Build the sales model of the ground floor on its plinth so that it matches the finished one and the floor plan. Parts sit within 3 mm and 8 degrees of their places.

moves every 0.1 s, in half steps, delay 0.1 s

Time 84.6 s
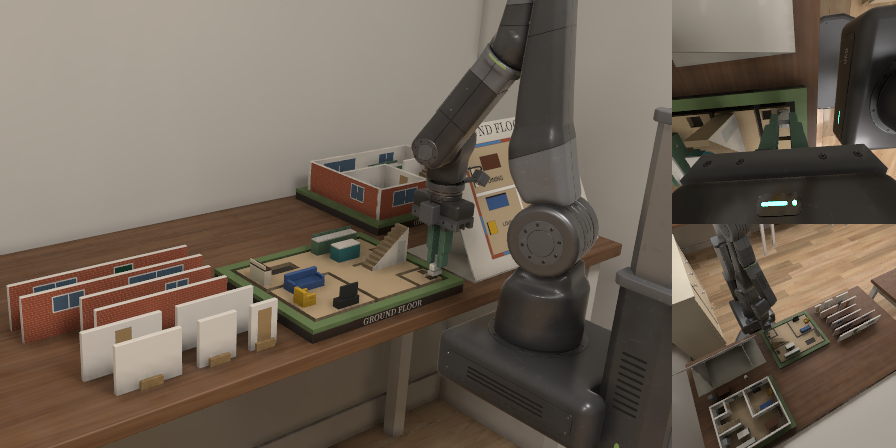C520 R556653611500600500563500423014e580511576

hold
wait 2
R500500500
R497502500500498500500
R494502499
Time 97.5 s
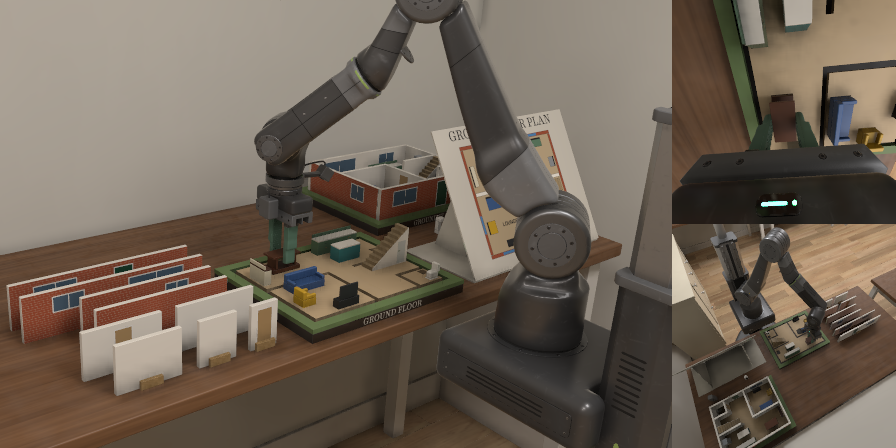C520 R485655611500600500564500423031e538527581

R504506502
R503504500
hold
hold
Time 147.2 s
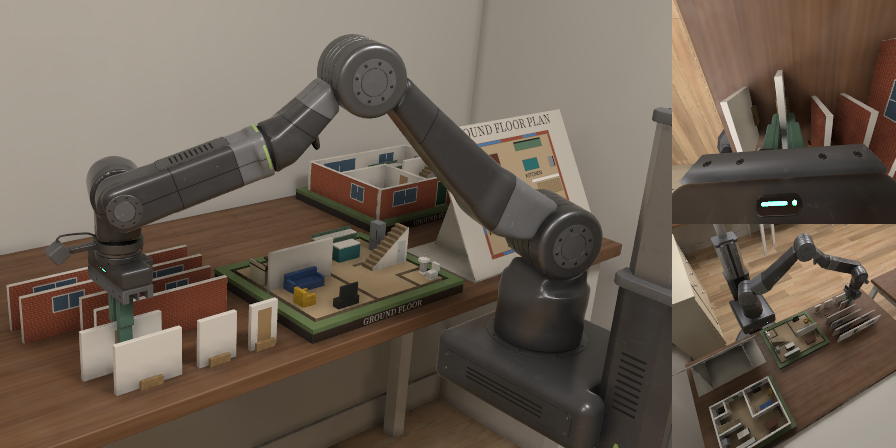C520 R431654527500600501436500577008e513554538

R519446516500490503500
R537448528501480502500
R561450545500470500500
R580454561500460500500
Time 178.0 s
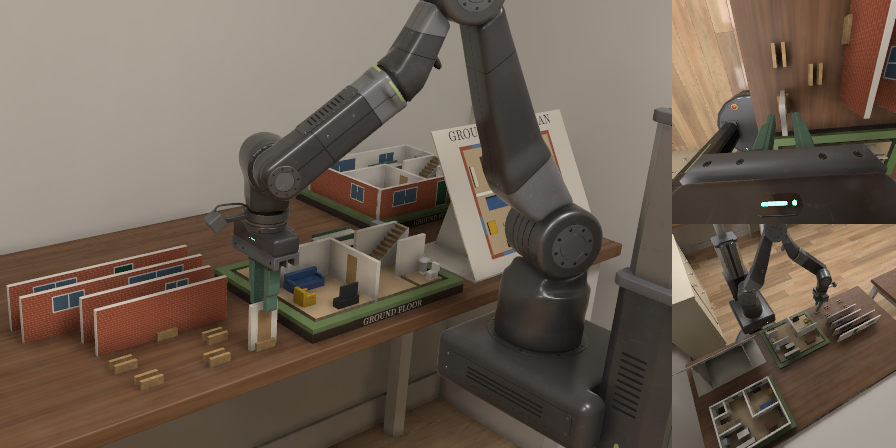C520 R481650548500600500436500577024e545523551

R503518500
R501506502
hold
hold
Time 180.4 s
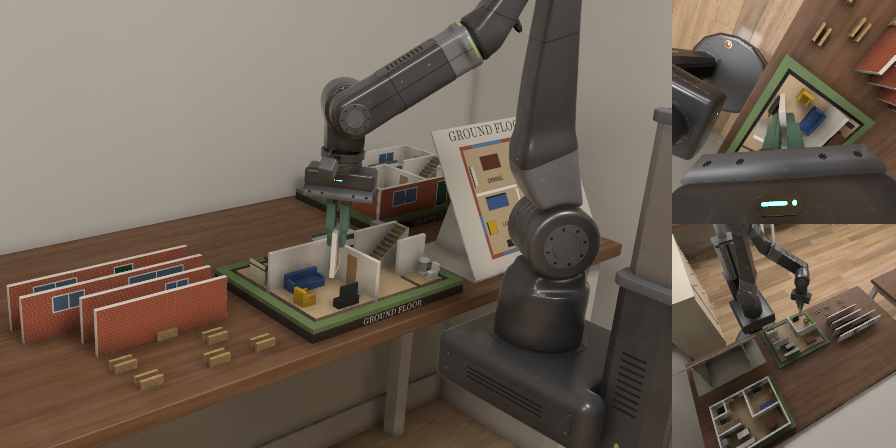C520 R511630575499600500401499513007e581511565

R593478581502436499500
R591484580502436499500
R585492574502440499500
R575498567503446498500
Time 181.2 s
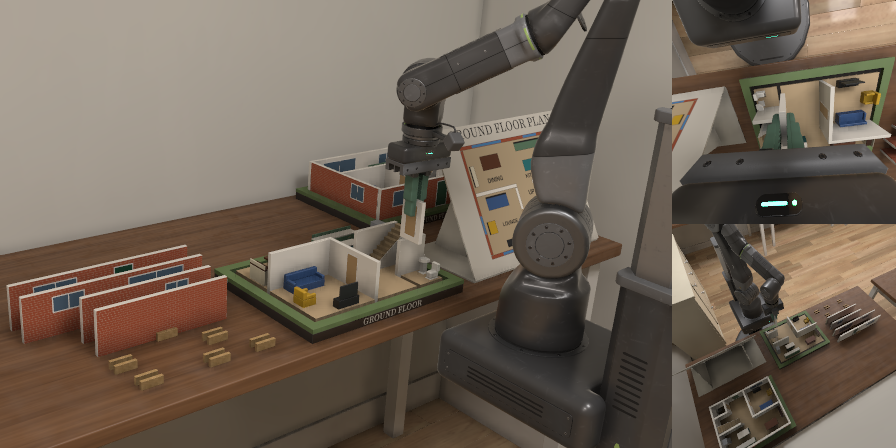C520 R543627603499600500421499438007e603510563

R502578503
R501558502501500502500
R500534500
R500518500
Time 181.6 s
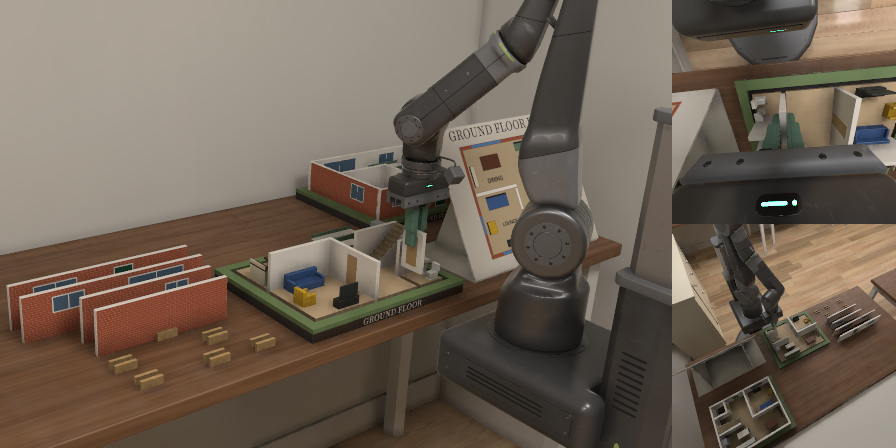C520 R544642604500600500423500436007e588510569

R500510500
R501506502
hold
R500500500
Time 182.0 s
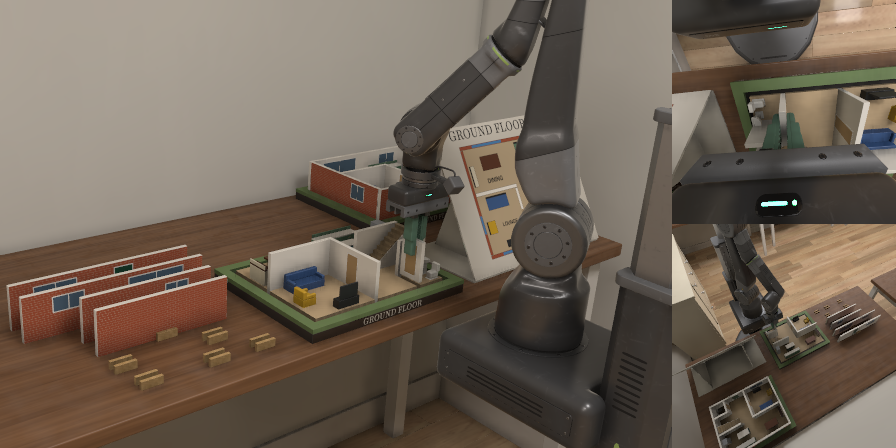C520 R544645604500600501423500436007e584511570

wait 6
R500500500
hold
hold
R498500501
R497500502
R495500503500498500500
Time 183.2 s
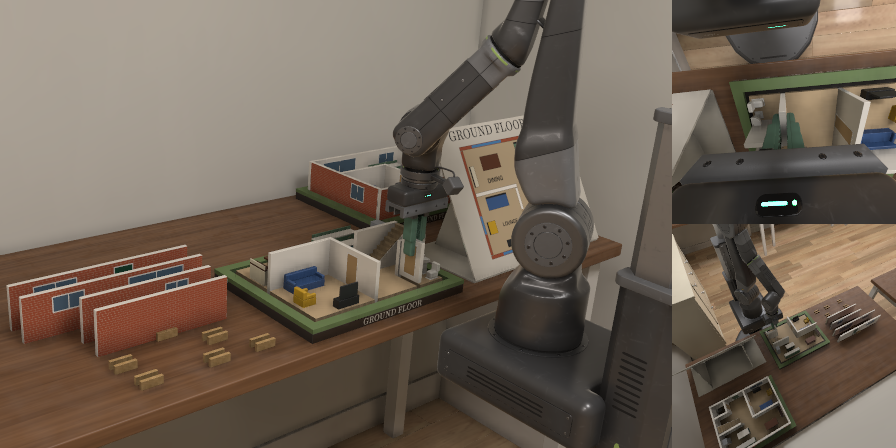C520 R544646604500600501423500436007e584511570

R498502504
hold
R501504502
R501506502
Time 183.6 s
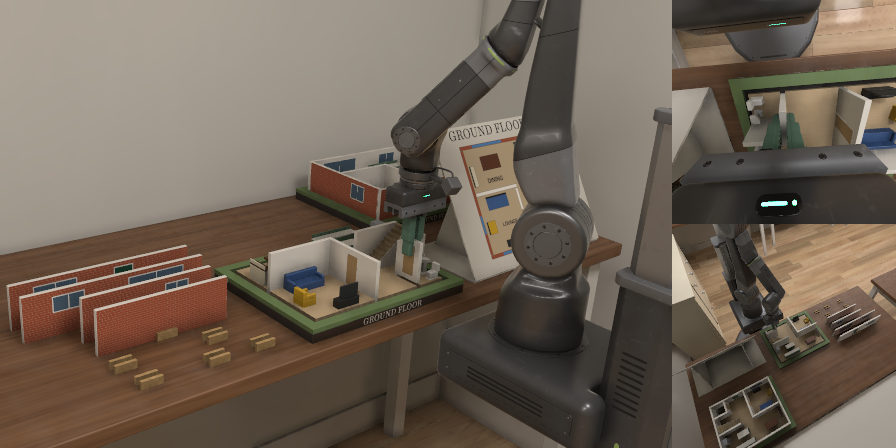C520 R543646605500600501423500436007e583511571

R501508502
R501508502
R500508500
R500508500
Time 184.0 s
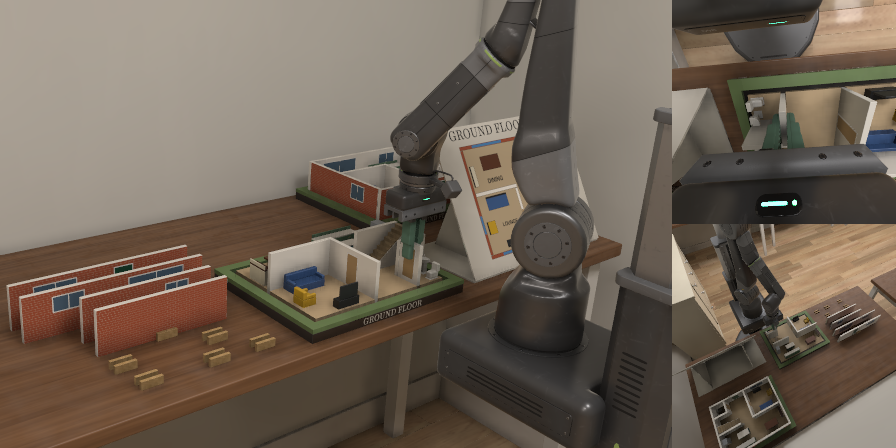C520 R543648605500600500423500436007e581511572

hold
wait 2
R500498500500500500515
R502498499500500500509
hold
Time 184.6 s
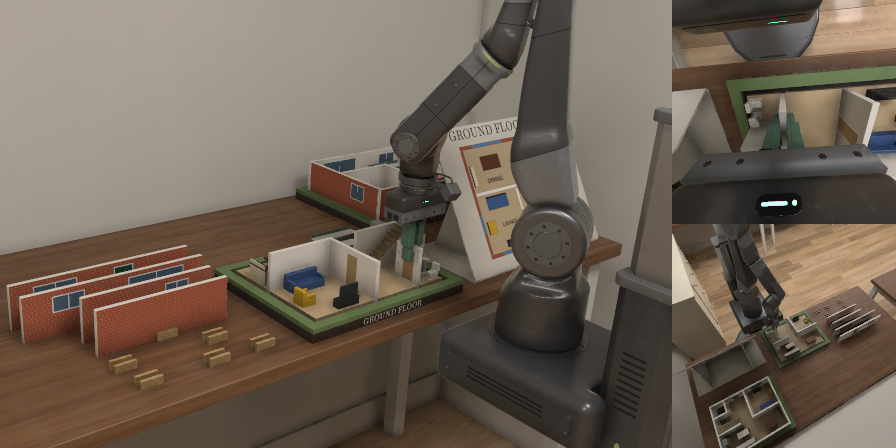C520 R543649605500600500423500436007e580511572

R500500500
hold
R500500500
hold
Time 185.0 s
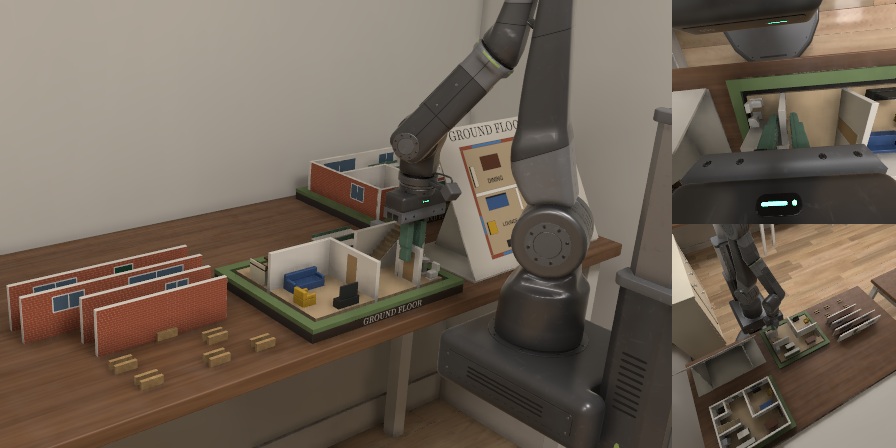C520 R543649605500600500423500436016e580511572

hold
R500480500
R500458500
R499438498500502500500
R492432496500504500500
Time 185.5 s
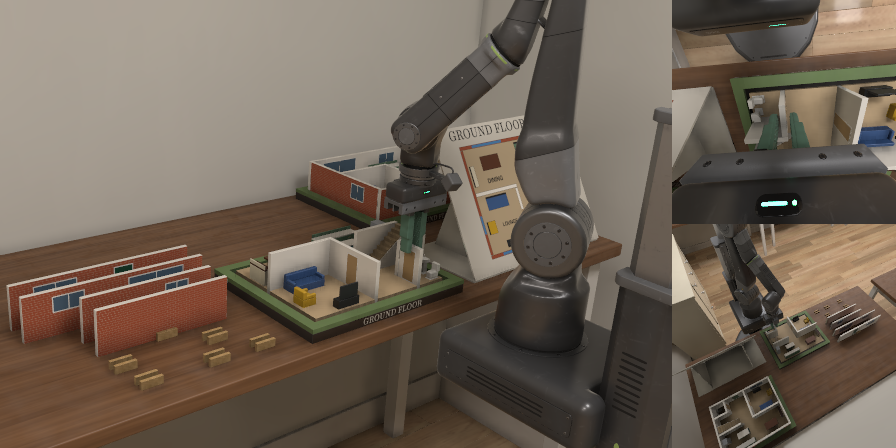C520 R543643605500600500423500436016e585511570

R471446487500514500500
R444468476500524500508
R412480467500536500500
R392486462498544501500
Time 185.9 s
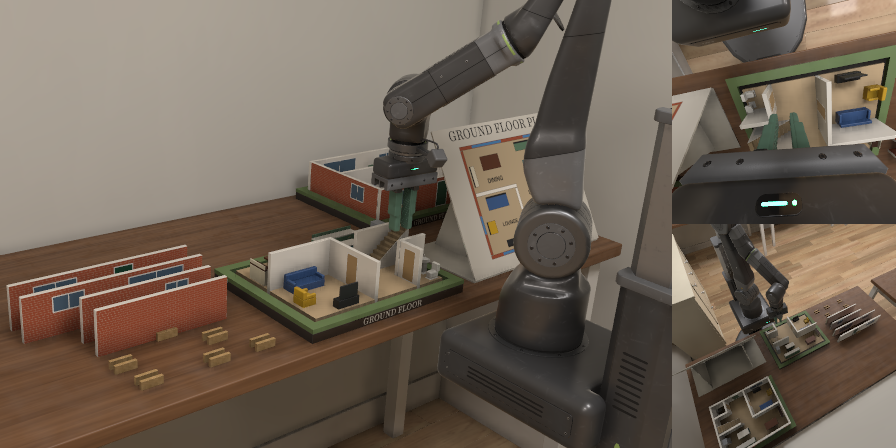C520 R535633601500600501415500447016e593510567

R385490459498548501500
R385494459498550501500
R383496461498552501500
R380500463498552501500
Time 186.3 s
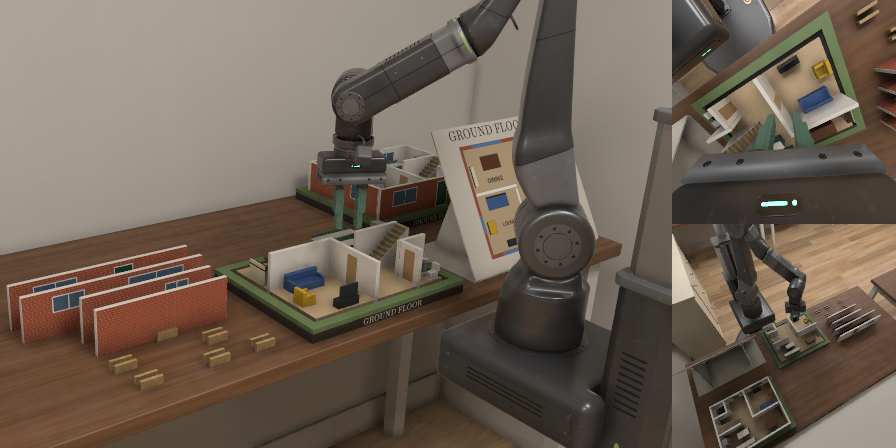C520 R510631593500600501402500480024e579511568

R382504462498552501500
R384508458498550501500
R389508454498550501500
R391508455500550503500
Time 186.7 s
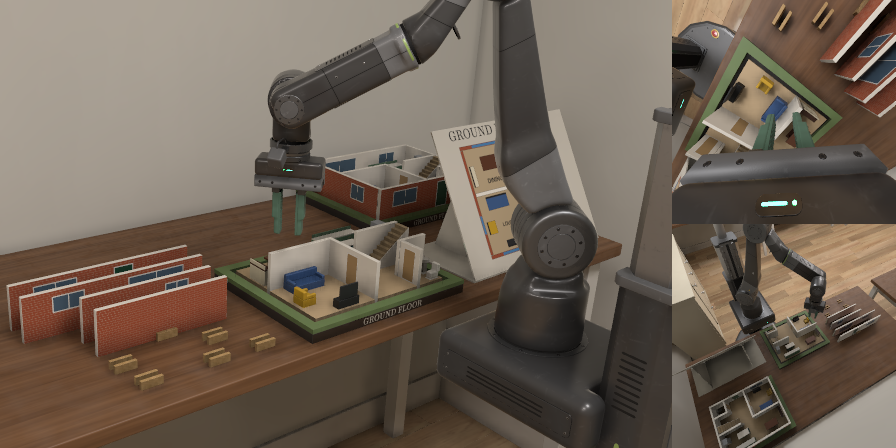C520 R482632583500600500403500522024e554518566

R391512458501550502500
R388516460498550501500
R387520463498550501500
R392520466500548503500
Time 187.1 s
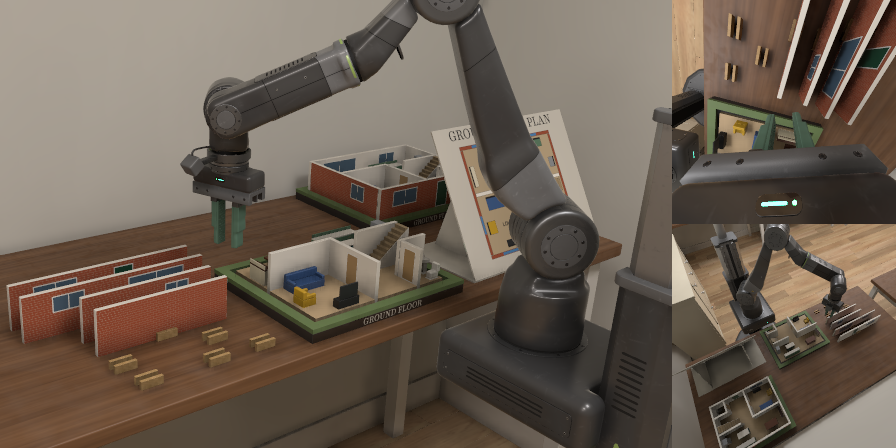C520 R461635575500600500415500553024e540525563

R407524470500542503500
R425526475500534503500
R452526485500522500500
R474520491500512500500
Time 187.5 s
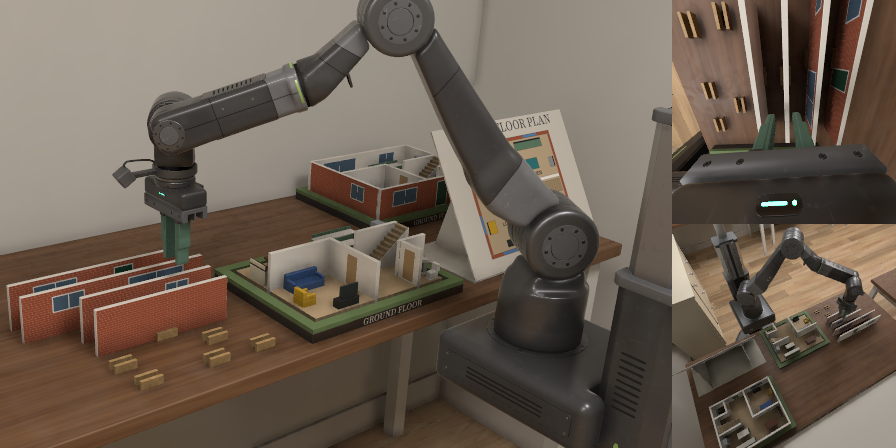C520 R441641568500600501434500575024e522538559

R492510496
R500502497500502503500
hold
hold
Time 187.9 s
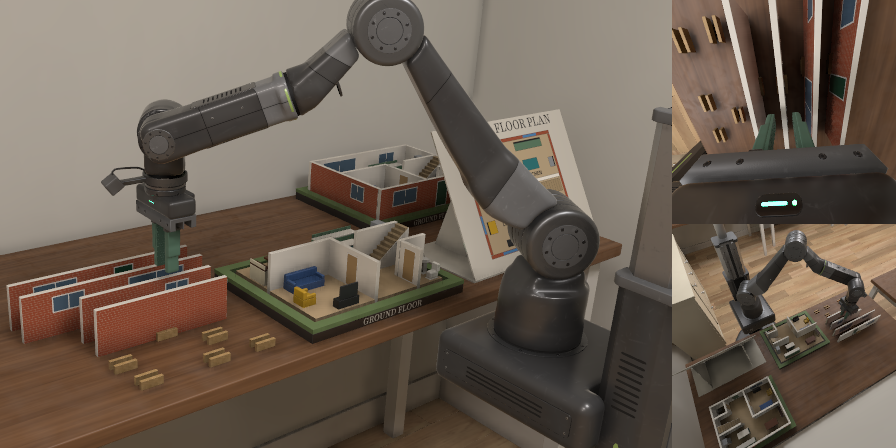C520 R440642568500600501436499577024e521540559

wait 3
R504496502
hold
R503498500
hold
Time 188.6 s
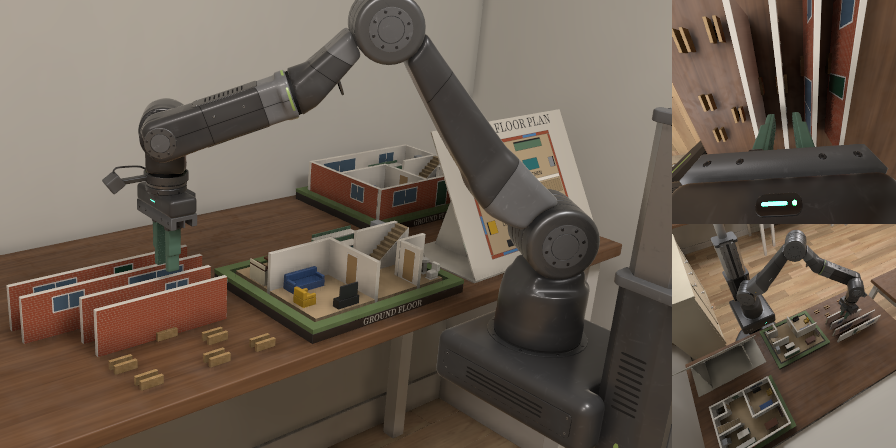C520 R440642568499600501436499577024e521539559

hold
R503514498
R503532498
R502546499
R500548500
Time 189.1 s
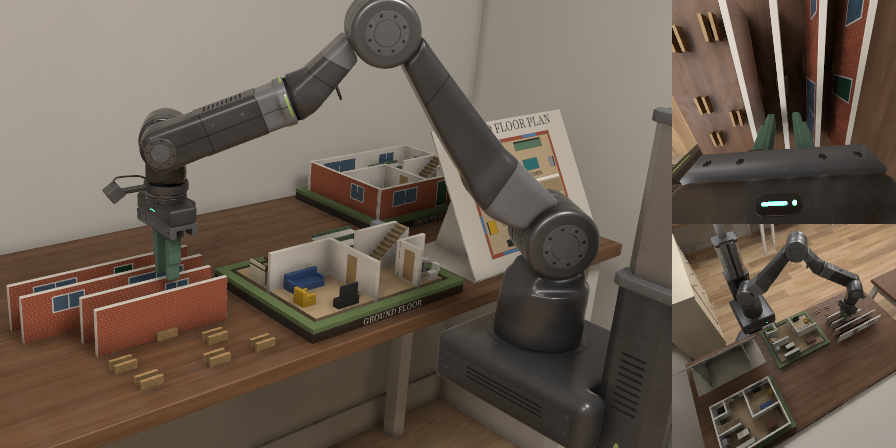C520 R440647568500600501436499577024e520541559

R501538502
R503524500
hold
R502502499
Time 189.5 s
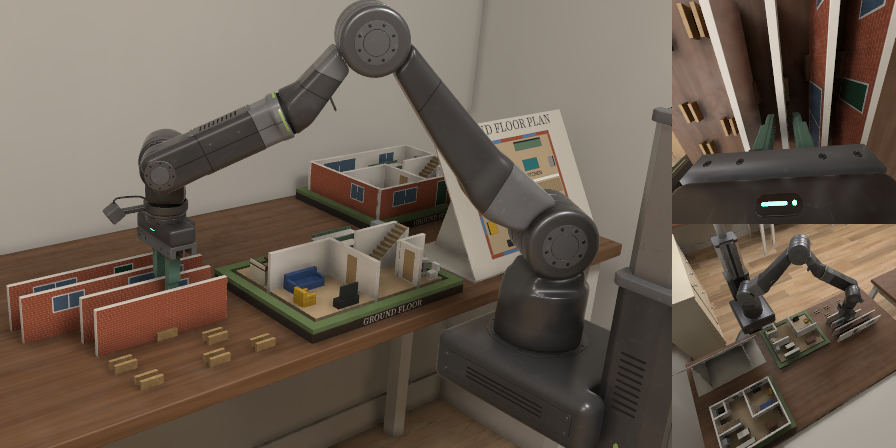C520 R440655568500600501436499577024e516544559

hold
R503498500500498500476
hold
R503498500500500500500
hold
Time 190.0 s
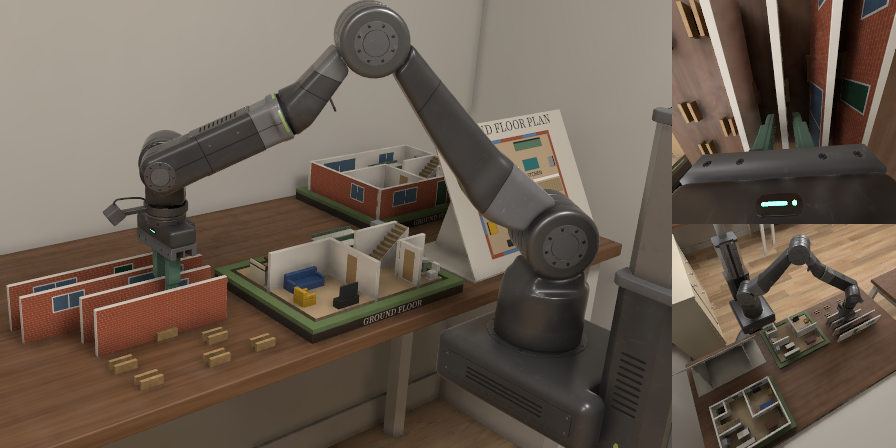C520 R440655568500600501436499576024e516544559

hold
hold
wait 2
R501478502
R503452500500504500500
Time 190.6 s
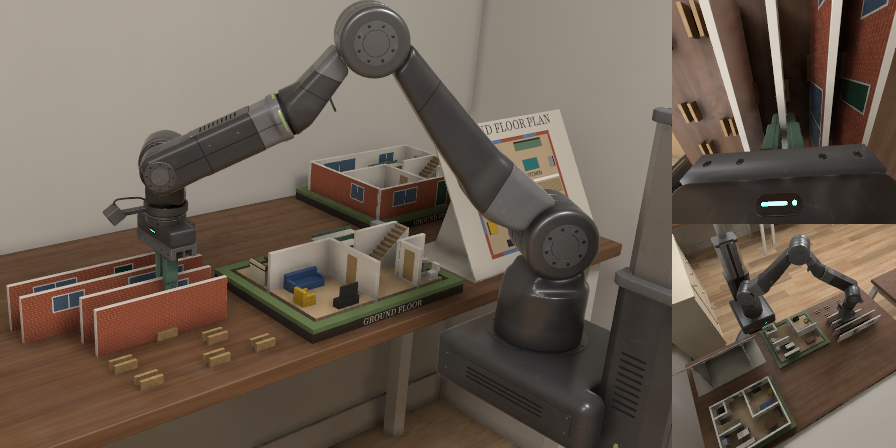C520 R440654568500600501436499577008e516544559

R518424502500518500500
R537408503500532500500
R555414508501544502500
R567432511500554500500
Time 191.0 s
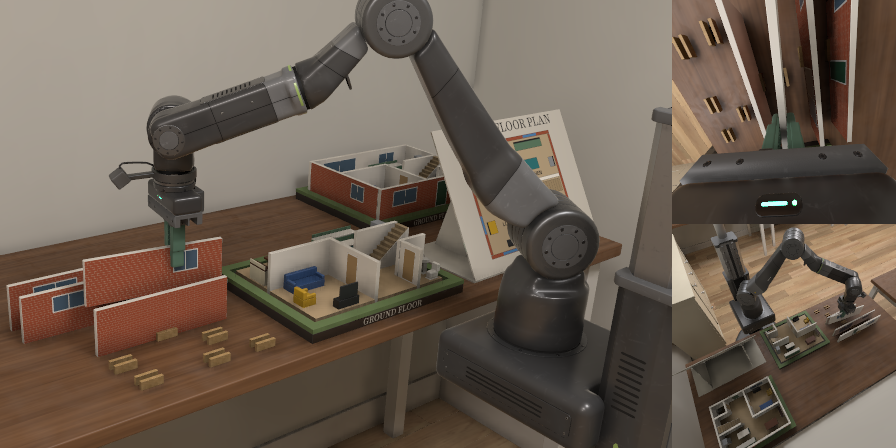C520 R444638568500600501450499586008e524537559

R579454515498572501500
R592468518498588501500
R601478521500596500500
R606482520500598500500
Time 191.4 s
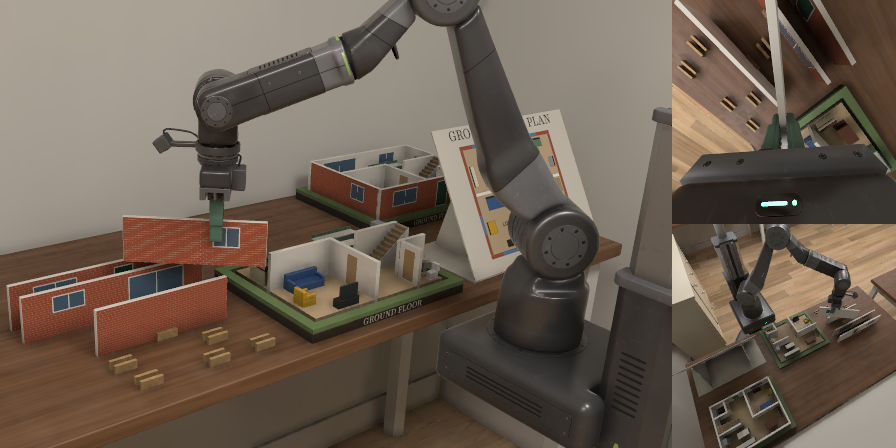C520 R462630572499600501504499600008e540525561

R602484518500594500500
R592484515500586500500
R570494512500568500500
R549510509500546500500
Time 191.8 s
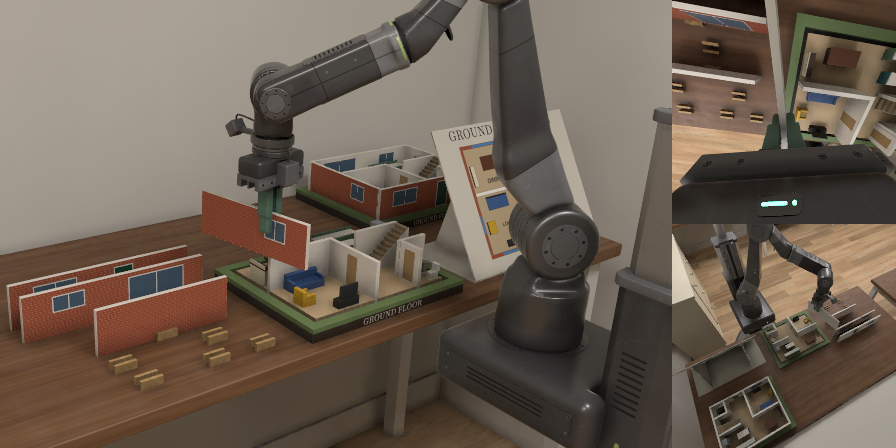C520 R482627575499600501565500576008e557517564

R526544506500526500500
R511574505
R504580502500502500500
R504564502
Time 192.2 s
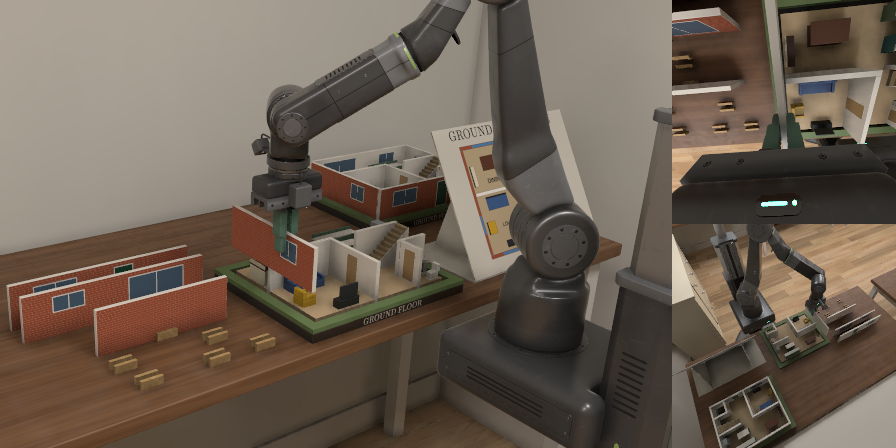C520 R487638576500600501577499564008e557517564

R503538500
R503520500
R500508500
R500504500
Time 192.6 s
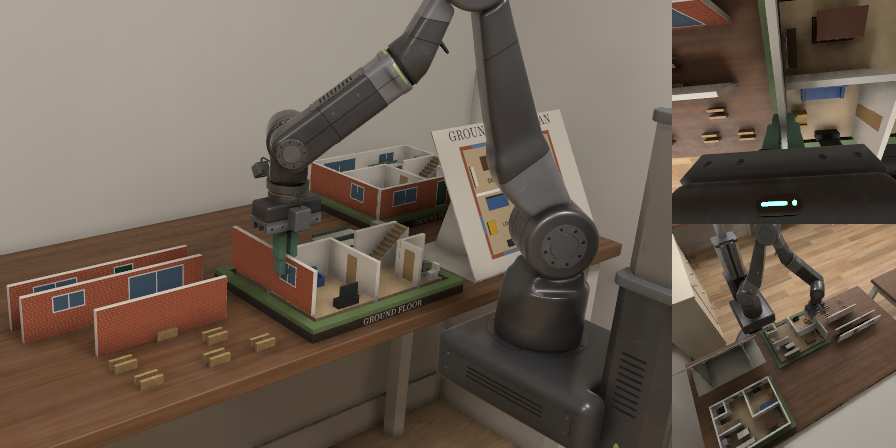C520 R487646576500600501577500564008e550520563

R500502500
hold
R503498500
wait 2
R503498500
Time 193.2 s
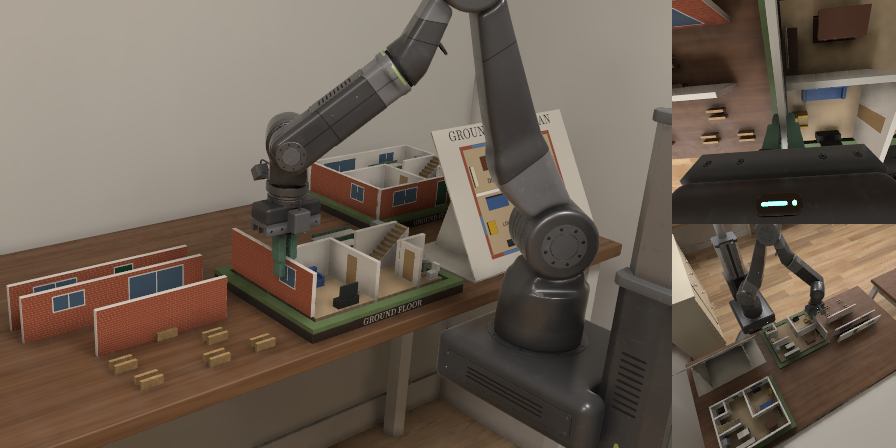C520 R487647576500600501577500564008e549520563

R504500502500502500500
R504502502
R504502502
R504504502
R503506500
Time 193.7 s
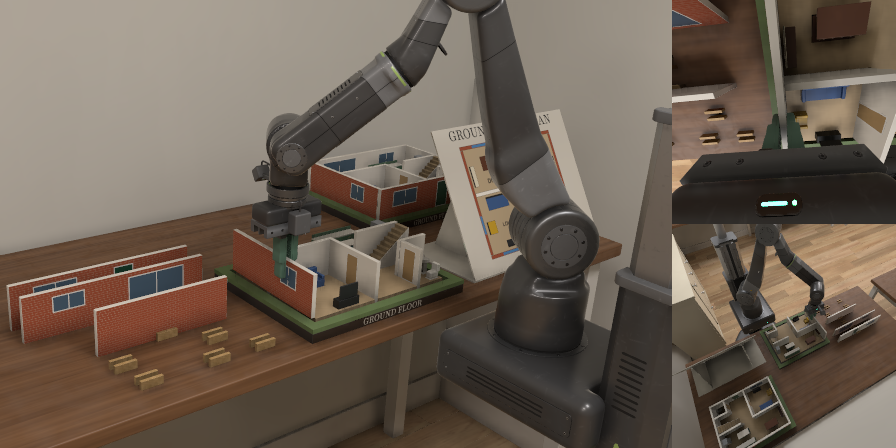C520 R487648576500600501577500563008e549520563

R503508500
R503508500
R503508500498500501500
R501506502497500500500
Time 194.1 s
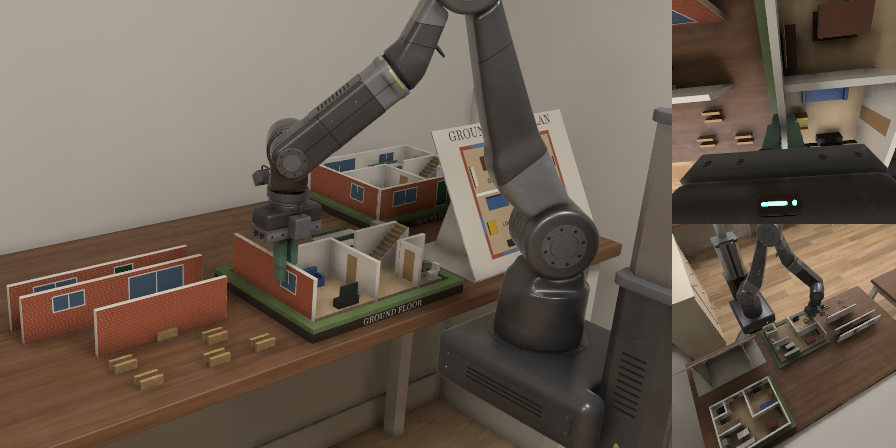C520 R487649576500600501577500564008e547521563

R502504503
hold
R503500500
hold
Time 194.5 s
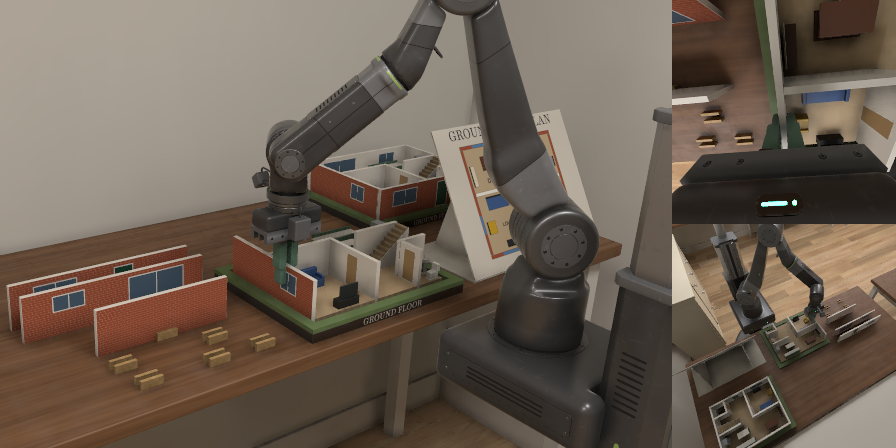C520 R487650577500600500577500564008e547521564

R503500500500500500515
R503500500500500500508
hold
hold
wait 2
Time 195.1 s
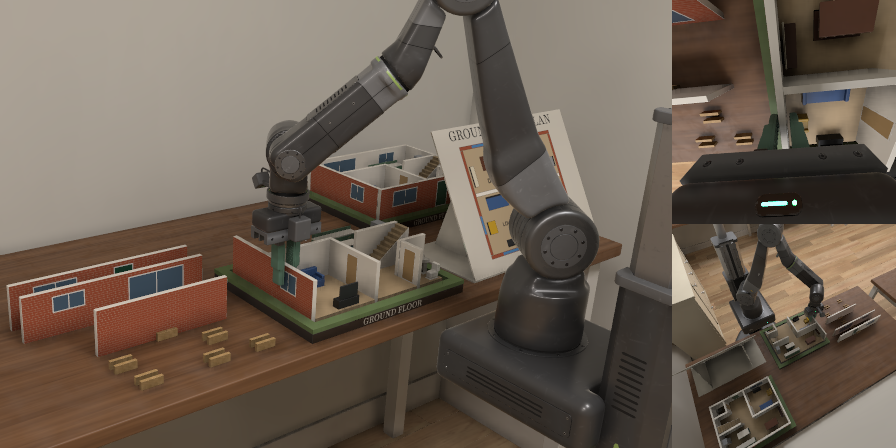C520 R487650577500600500577500564016e546521564

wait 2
R501480502
R500460503
R498438501500502500500
R496430498500504500500
R485440489500514500500
